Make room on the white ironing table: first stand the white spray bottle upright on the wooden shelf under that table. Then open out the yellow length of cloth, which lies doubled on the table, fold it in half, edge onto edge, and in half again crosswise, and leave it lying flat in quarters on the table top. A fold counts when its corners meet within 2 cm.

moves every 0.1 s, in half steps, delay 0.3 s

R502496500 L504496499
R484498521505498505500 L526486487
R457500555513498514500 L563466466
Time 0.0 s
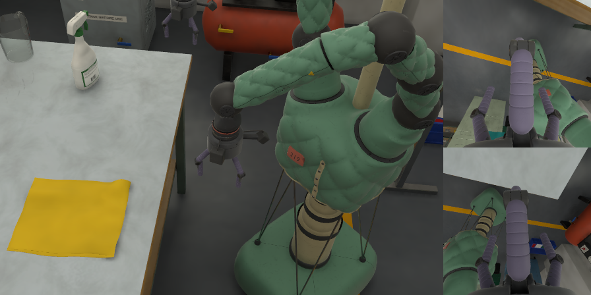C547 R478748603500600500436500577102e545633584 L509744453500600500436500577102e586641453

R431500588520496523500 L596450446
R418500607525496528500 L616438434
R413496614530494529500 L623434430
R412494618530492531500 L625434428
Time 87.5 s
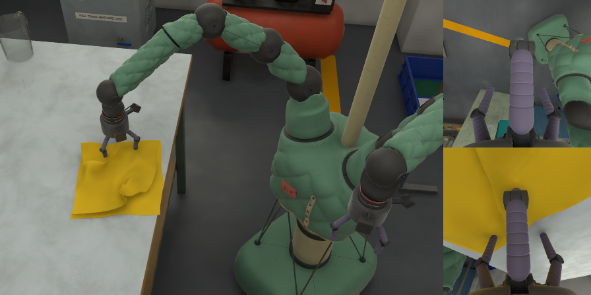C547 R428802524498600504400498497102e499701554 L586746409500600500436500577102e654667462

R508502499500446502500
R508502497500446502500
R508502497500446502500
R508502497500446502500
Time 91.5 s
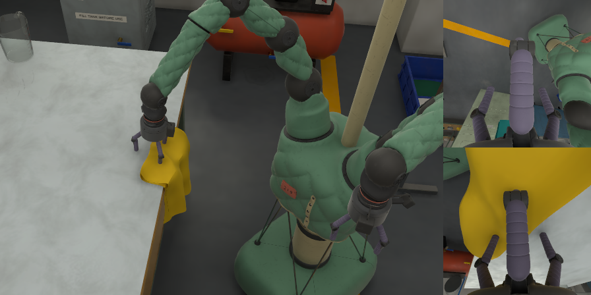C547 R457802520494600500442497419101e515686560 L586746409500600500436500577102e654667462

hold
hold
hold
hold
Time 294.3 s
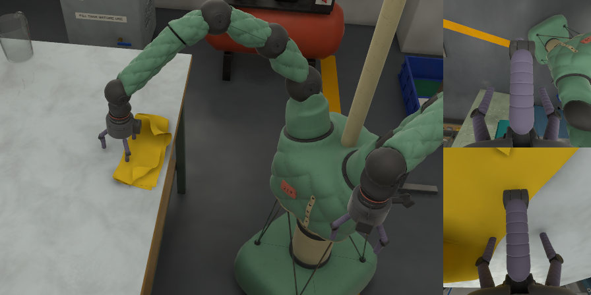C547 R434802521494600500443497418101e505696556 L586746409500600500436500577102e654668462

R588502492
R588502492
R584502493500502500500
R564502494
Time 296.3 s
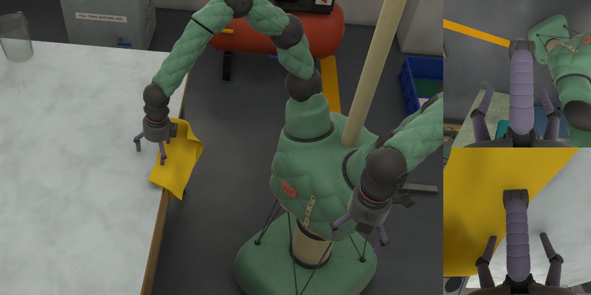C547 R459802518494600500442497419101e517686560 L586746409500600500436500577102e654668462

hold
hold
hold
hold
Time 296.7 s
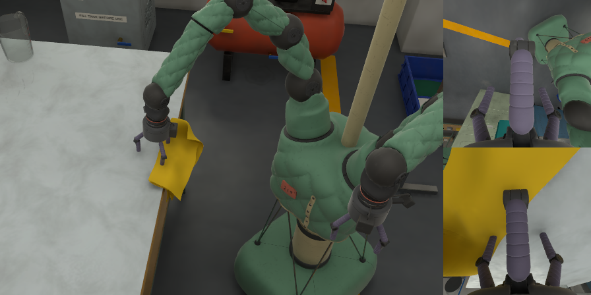C547 R459802518494600500442497419101e517686560 L586746409500600500436500577102e654668462

hold
hold
hold
hold
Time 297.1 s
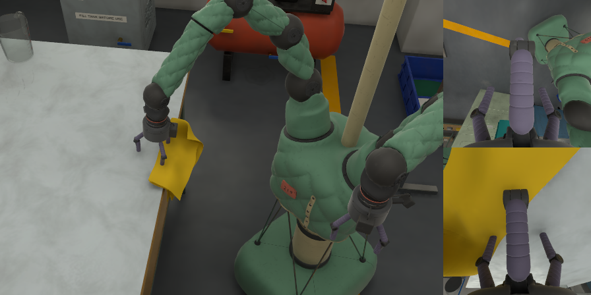C547 R459802518494600500442497419101e517686560 L586746409500600500436500577102e654668462

hold
R482502501
R460502503
R440502503
R430502505
R428500505
R426500506
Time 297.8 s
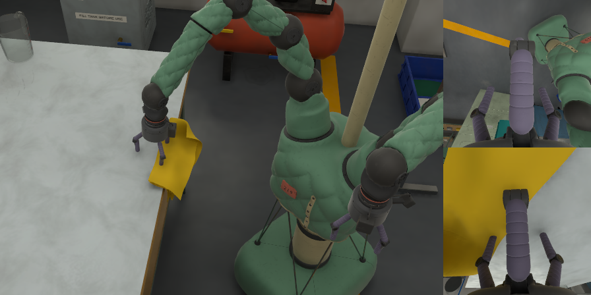C547 R455802519495600500442497419102e515688559 L586746409500600500436500577102e654668462

R426500506
R425500504500500502500
R427500503
R425500504
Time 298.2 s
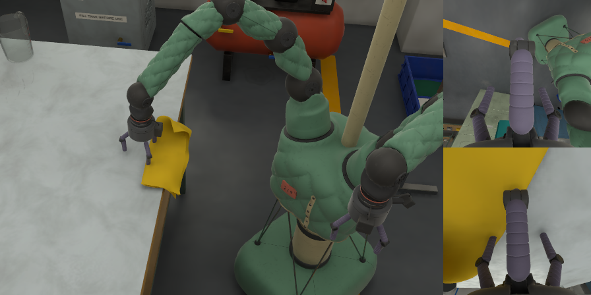C547 R444802519495600500442497419102e509693557 L586746409500600500436500577102e654668462

R426500506
R428500505
R428500505
R428500505
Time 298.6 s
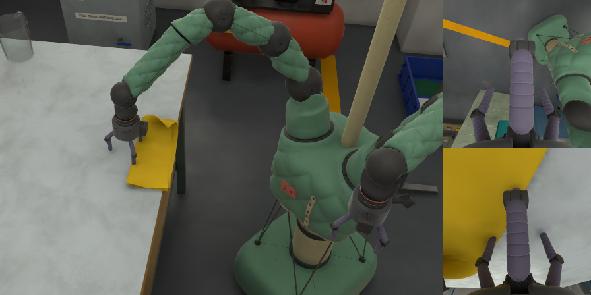C547 R432802519495600500442498419102e503698555 L586746409500600500436500577102e654668462

R428500505
R430500505
R450500503
R470498502
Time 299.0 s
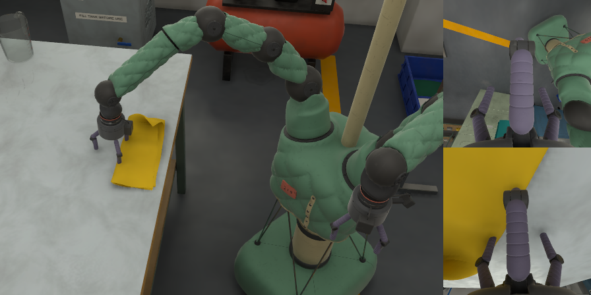C547 R423802520495600500442498419102e497705552 L586746409500600500436500577102e654668462

R488482500
R496460501
R498424500
R500392500
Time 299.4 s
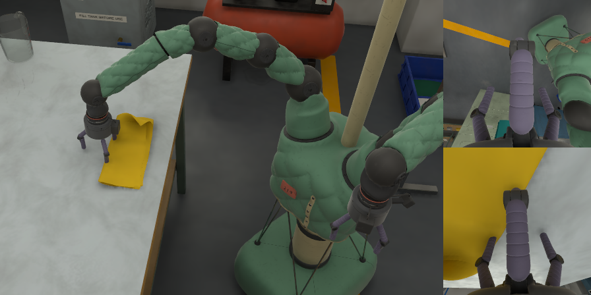C547 R415802520495600500442498419102e494710551 L586746409500600500436500577102e654668462

R502370500
R502366502
R502398500
R504438501
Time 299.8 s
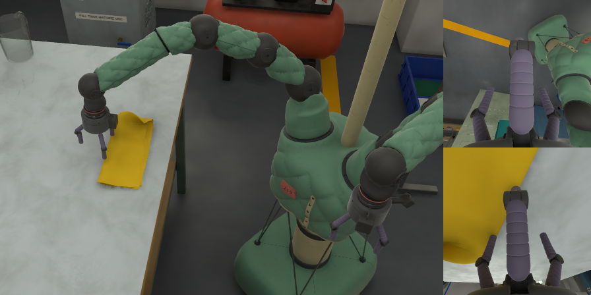C547 R414791520494600500442497419102e497705551 L586746409500600500436500577102e654668462

hold
R502492502
hold
hold
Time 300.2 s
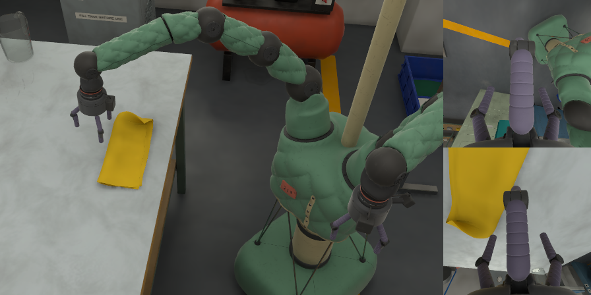C547 R414776520494600500442497419102e499701551 L586746409500600500436500577102e654668462

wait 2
R521498535500512500481
R539498568500524498462
R555498600499534496500
R561496611497538496460
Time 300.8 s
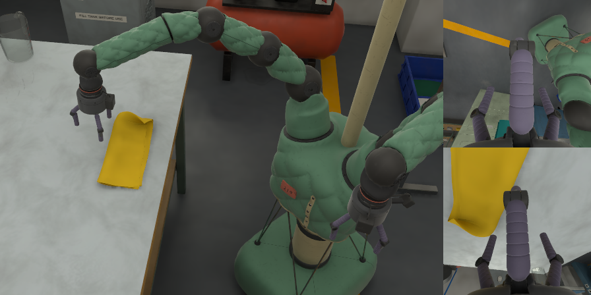C547 R415776521495600501441497419102e499701551 L586746409500600500436500577102e654668462

R561498613497538496460
R561500613499538496460
R563500612499538496475
R563500612499538496473
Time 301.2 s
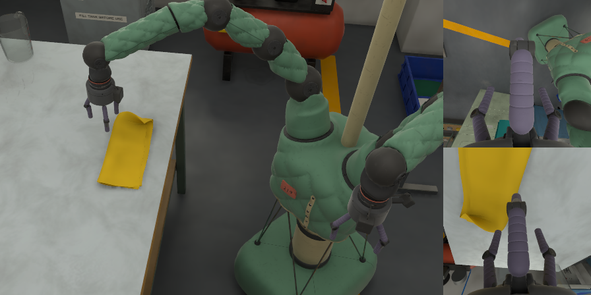C547 R422776535496600501429498430059e506693562 L586746409500600500436500577102e654668462

R563498612499538496500
R560498607499536496500
R545498579499528496500
R527498546
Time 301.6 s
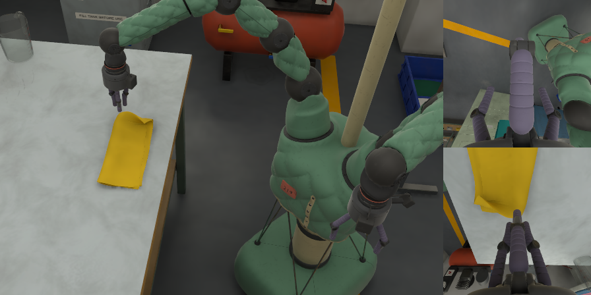C547 R432777554498600500415498448005e514687571 L586746409500600500436500577102e654668462

hold
hold
hold
hold
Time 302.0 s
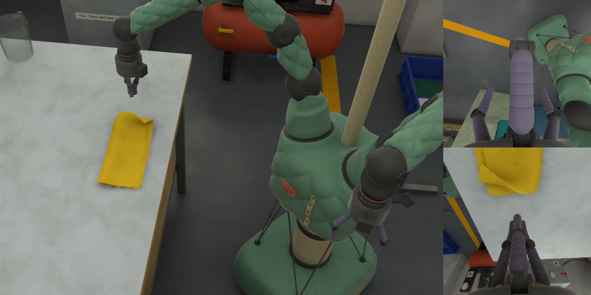C547 R437777564500600500409499459005e519685575 L586746409500600500436500577102e654668462

R500498457500500500532
R498500411500500500540
R496504370500500500540
R496506356500500500540
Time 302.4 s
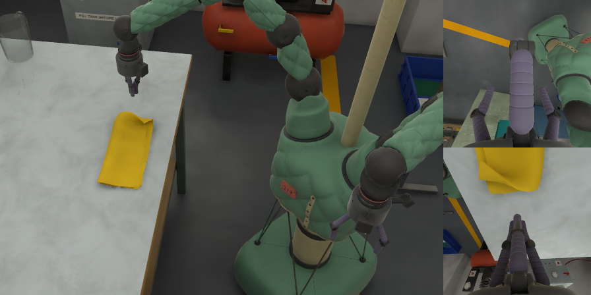C547 R437777564500600500409500459005e518685575 L586746409500600500436500577102e654668462

R495512354500500500540
R497520360500500500540
R498534389500500502540
R500548425500500502528
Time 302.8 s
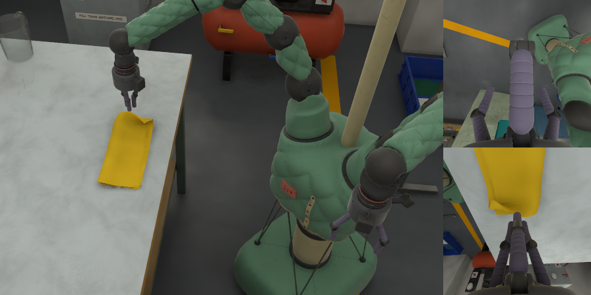C547 R436779543500600500409500459029e515687567 L586746409500600500436500577102e654668462

R502552465
R503550493498500500500
R505536517
R506522533
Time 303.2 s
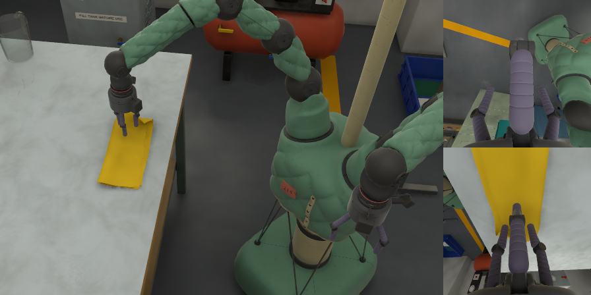C547 R436786528500600501409500459060e510690561 L586746409500600500436500577102e654668462

R506510544
R509506547
R507506548
R506506546
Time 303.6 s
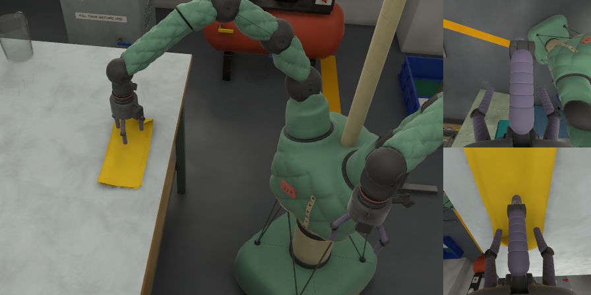C547 R437791533500600500409500459074e510691562 L586746409500600500436500577102e654668462

R506506544
R508508541
R508508541
R505506540
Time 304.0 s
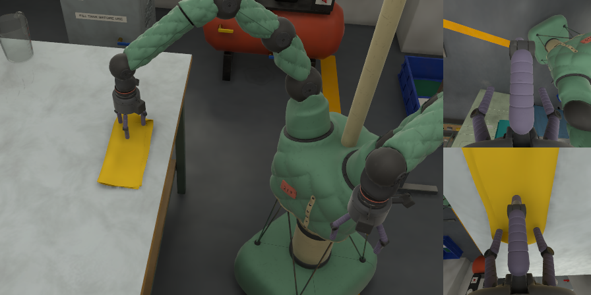C547 R437792540500600500409500459074e511691566 L586746409500600500436500577102e654668462

R505502530
R503500518
hold
hold
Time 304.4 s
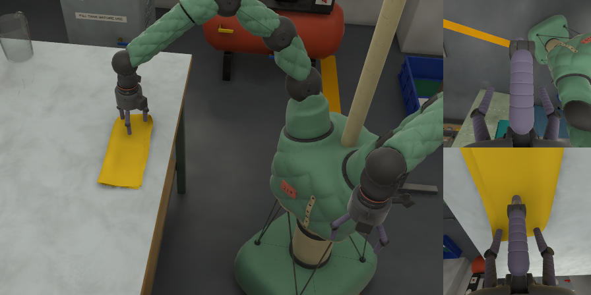C547 R438794545500600500409500459074e511690568 L586746409500600500436500577102e654668462

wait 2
R502504502500500500504
R505512503500500500508
R505518503
R505520505500500500511
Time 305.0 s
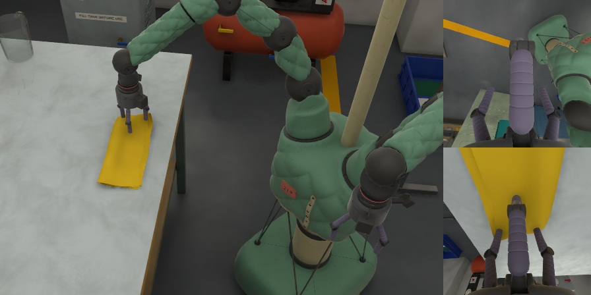C547 R438794546500600500409500459074e511690568 L586746409500600500436500577102e654668462

R503520504
R503520504500500500508
R502520502
R502518502
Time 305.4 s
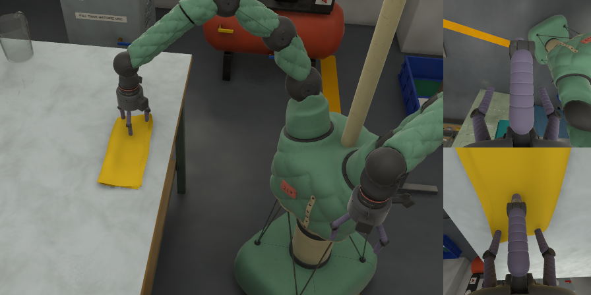C547 R438797547500600500409500459085e510692569 L586746409500600500436500577102e654668462

hold
hold
hold
hold
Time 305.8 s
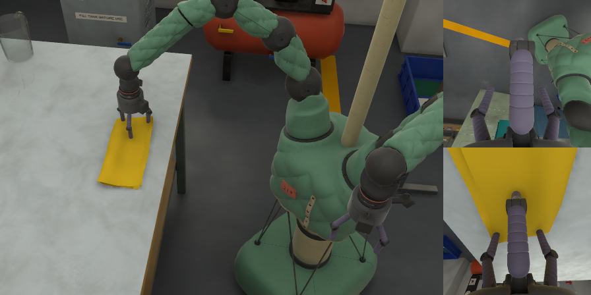C547 R438800547500600500409500459086e509693568 L586746409500600500436500577102e654668462

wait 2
R502494502
R502486502
R502478500
R502472500
R502468500
R503466504500500502504
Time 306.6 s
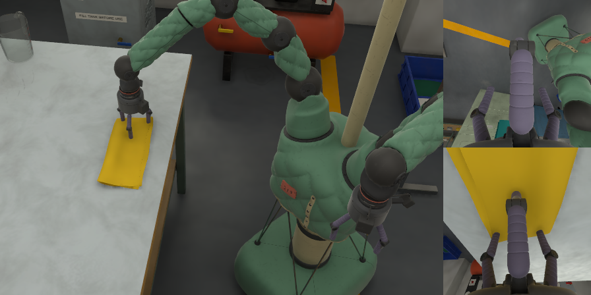C547 R438800547500600500409500459086e510693569 L586746409500600500436500577102e654668462

R504452509
R506438521500500500510
R511424539
R519416558500500500511
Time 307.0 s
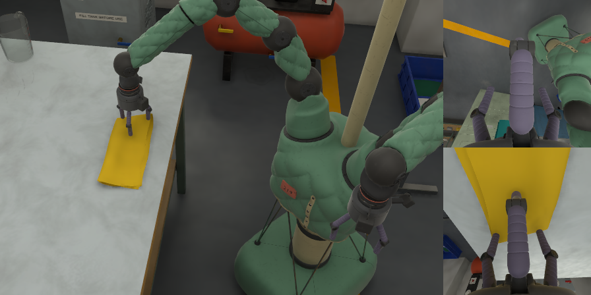C547 R438796547500600500409500459086e512690569 L586746409500600500436500577102e654668462

R528412574
R533412581
R528434564
hold
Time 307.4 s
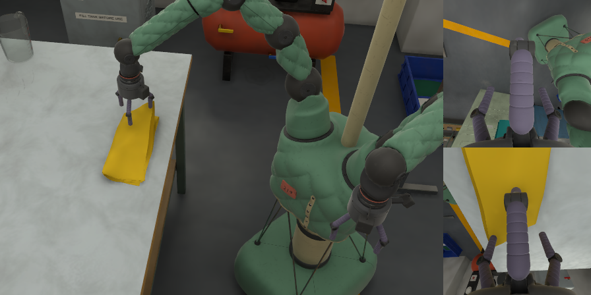C547 R440783555499600500409500459102e518685573 L586746409500600500436500577102e654668462

hold
hold
R502494502
hold
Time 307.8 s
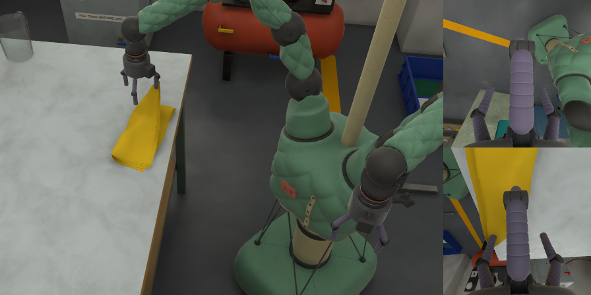C547 R443776562499600500409499459102e524681576 L586746409500600500436500577102e654668462

hold
hold
hold
R521510502500500500486
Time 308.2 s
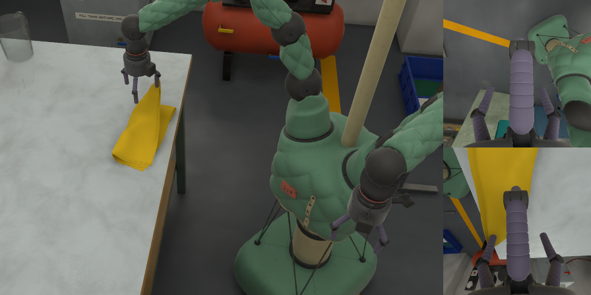C547 R443775563500600500409500459102e524681576 L586746409500600500436500577102e654668462

R539522503500500500474
R554534504502500498500
R558540506501500496463
R554546506502500491500
R548550505504500489487
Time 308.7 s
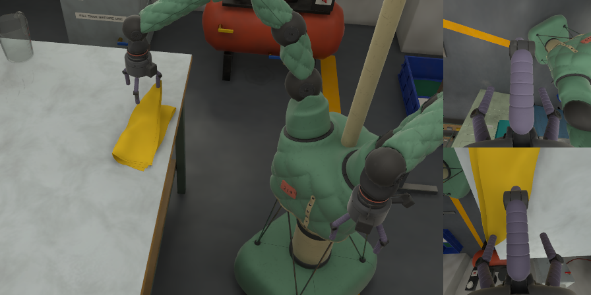C547 R446777563500600500409500459095e526680576 L586746409500600500436500577102e654668462

R542552505506500489500
R535550504504500491500
R529548503503500493500
R521544502
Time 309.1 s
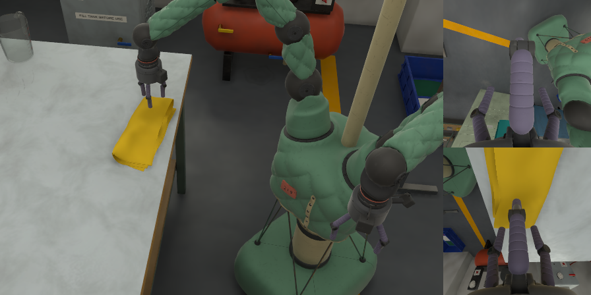C547 R455786564505600502409505459057e527681577 L586746409500600500436500577102e654668462

R514540501
R510536500
R508530499
R504524499
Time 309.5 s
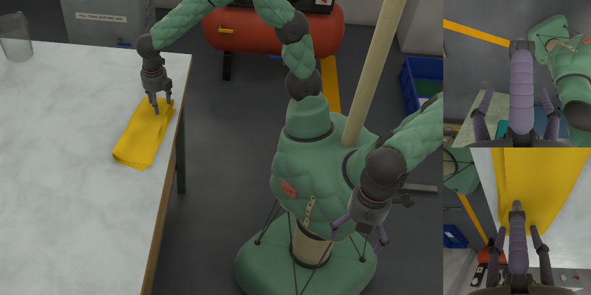C547 R458793564508600504409508459057e524683577 L586746409500600500436500577102e654668462

R502514500
hold
hold
hold
